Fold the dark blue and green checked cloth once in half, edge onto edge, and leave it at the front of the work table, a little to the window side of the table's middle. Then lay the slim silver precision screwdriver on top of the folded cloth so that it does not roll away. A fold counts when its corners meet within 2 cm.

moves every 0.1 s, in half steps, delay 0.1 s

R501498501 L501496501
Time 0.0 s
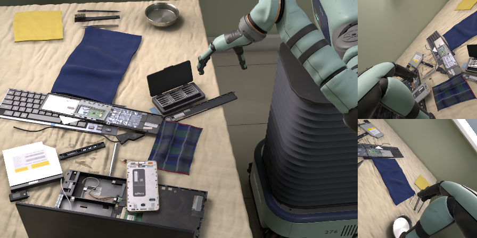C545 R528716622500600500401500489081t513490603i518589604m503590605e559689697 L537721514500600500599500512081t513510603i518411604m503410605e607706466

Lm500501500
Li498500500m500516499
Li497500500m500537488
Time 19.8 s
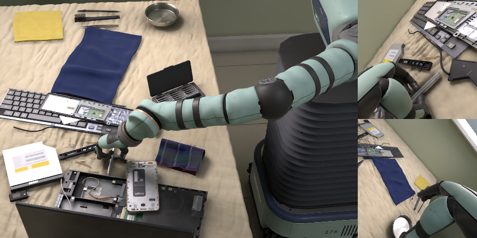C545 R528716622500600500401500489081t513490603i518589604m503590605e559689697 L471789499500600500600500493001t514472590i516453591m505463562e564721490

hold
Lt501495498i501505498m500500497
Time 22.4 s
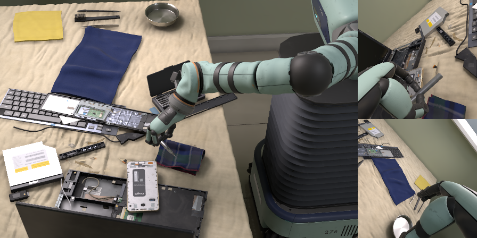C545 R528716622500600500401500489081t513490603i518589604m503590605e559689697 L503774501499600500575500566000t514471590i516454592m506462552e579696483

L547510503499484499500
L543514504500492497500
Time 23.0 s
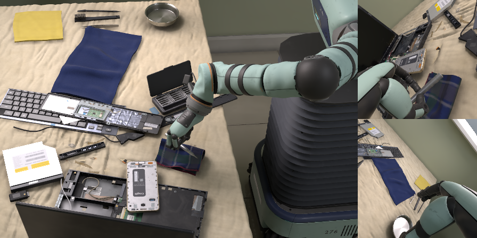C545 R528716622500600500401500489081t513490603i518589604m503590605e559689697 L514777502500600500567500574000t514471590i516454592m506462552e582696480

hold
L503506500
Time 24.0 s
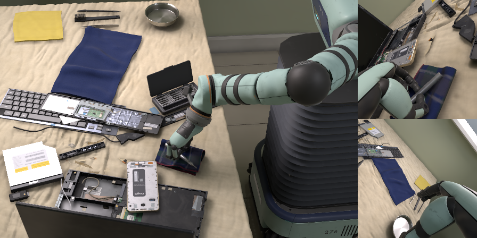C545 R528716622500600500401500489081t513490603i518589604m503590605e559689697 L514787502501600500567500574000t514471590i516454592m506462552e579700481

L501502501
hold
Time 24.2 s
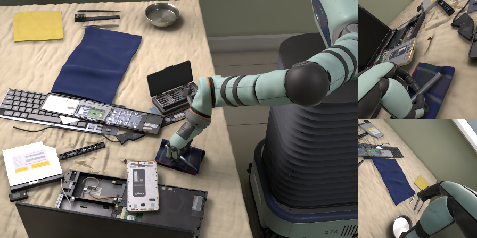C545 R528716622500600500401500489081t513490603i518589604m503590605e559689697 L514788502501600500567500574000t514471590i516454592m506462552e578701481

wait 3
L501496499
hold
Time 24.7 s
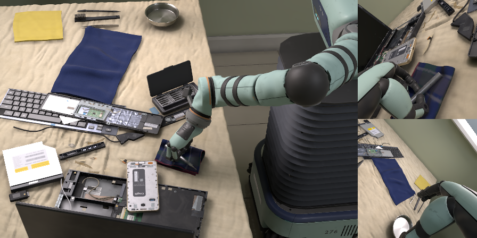C545 R528716622500600500401500489081t513490603i518589604m503590605e559689697 L514788502501600500567500574000t514471590i516454592m506462552e578701481

hold
hold
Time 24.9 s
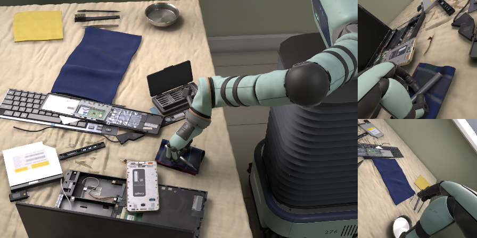C545 R528716622500600500401500489081t513490603i518589604m503590605e559689697 L514788501501600500567500574000t514471590i516454592m506462552e578701481

Li501505497m500500501
Lt500500499i500498499m500501504
Lt500506500i499490499m500501507
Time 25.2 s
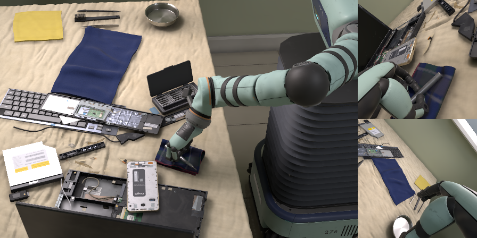C545 R528716622500600500401500489081t513490603i518589604m503590605e559689697 L514788501501600500567500574000t514471590i516454592m506462552e578701481

Lt500509502i499488500m500499507
Lt500508502i499490500m500500505
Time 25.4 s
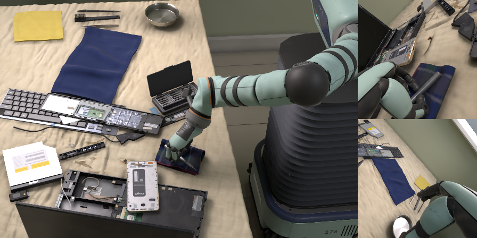C545 R528716622500600500401500489081t513490603i518589604m503590605e559689697 L514788501501600500567500574005t514474590i515448591m506463558e578701481

Lt500504500i499495500m500500504
hold
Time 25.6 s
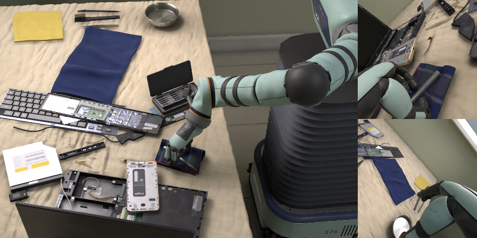C545 R528716622500600500401500489081t513490603i518589604m503590605e559689697 L514788501501600500567500574013t514478592i515443591m506463560e578701481

hold
L501492501
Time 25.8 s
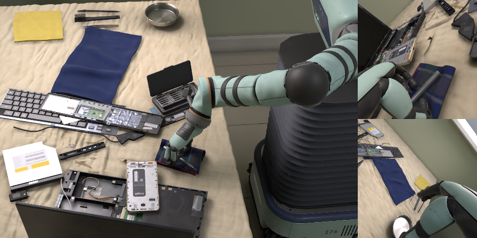C545 R528716622500600500401500489081t513490603i518589604m503590605e559689697 L514788501501600500567500574014t514479591i514441591m506463562e578701481

L501480501i500501500
L503470500
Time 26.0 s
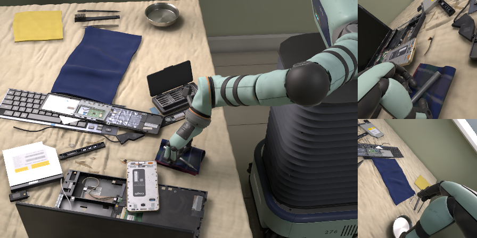C545 R528716622500600500401500489081t513490603i518589604m503590605e559689697 L514787501501600500567500574015t514479591i514441591m506463562e579701481

L503462500
L501450501500502500500
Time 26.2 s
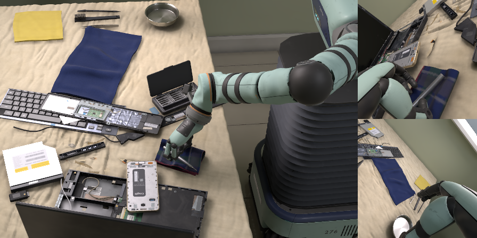C545 R528716622500600500401500489081t513490603i518589604m503590605e559689697 L514784501500600500567500574014t514479591i514442591m506463563e580700480

L501438499500508500500e523474496
L503434497501516499500
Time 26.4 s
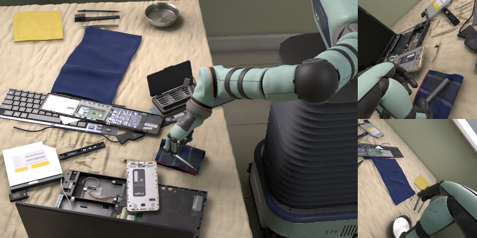C545 R528716622500600500401500489081t513490603i518589604m503590605e559689697 L514778501500600500568500573014t514479591i514442591m506463563e582698480

L503432497504526496500
L503434494505532494500
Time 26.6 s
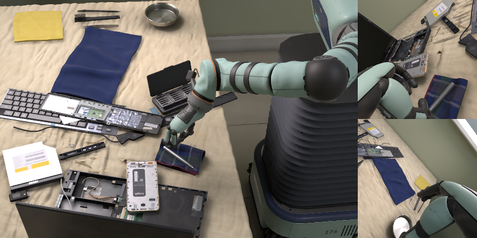C545 R528716622500600500401500489081t513490603i518589604m503590605e559689697 L514771501501600501574498567014t514479591i514442591m506463563e586695478

L501436493504532496500
L503446494503526497500
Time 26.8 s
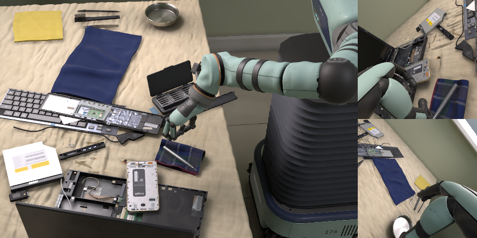C545 R528716622500600500401500489081t513490603i518589604m503590605e559689697 L514764500504600503582496557014t514479591i514442591m506463563e592694476

L503460497501520496500
L501474499500512497500
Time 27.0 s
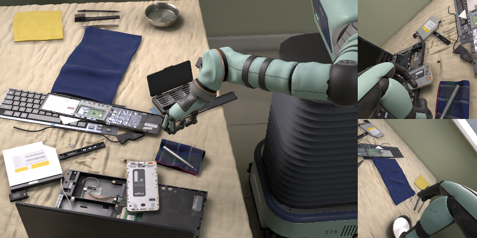C545 R528716622500600500401500489081t513490603i518589604m503590605e559689697 L514759500505600503587494550014t514479591i514442591m506463563e595694474

hold
hold
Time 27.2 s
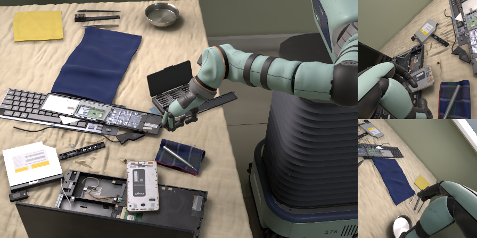C545 R528716622500600500401500489081t513490603i518589604m503590605e559689697 L514757499506600503588493546014t514479591i514442591m506463563e597693473

hold
hold
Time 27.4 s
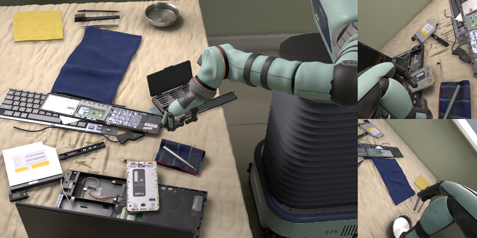C545 R528716622500600500401500489081t513490603i518589604m503590605e559689697 L514757499506600503588493547014t514479591i514442591m506463563e597693473

hold
hold
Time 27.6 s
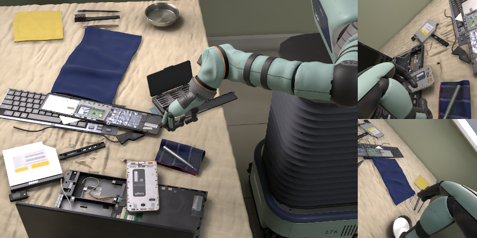C545 R528716622500600500401500489081t513490603i518589604m503590605e559689697 L514757499506600503588493547014t514479591i514442591m506463563e597693473

hold
hold
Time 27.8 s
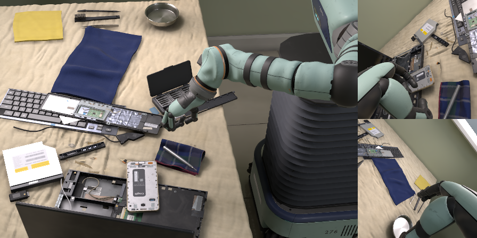C545 R528716622500600500401500489081t513490603i518589604m503590605e559689697 L514757499506600503588493547014t514479591i514442591m506463563e597693473

hold
hold
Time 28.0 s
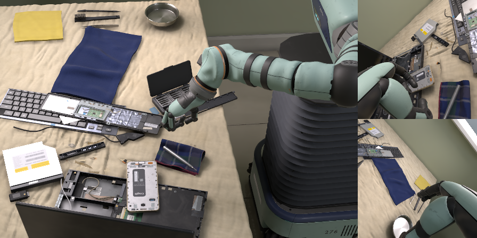C545 R528716622500600500401500489081t513490603i518589604m503590605e559689697 L514757499506600503588493547014t514479591i514442591m506463563e597693473

done
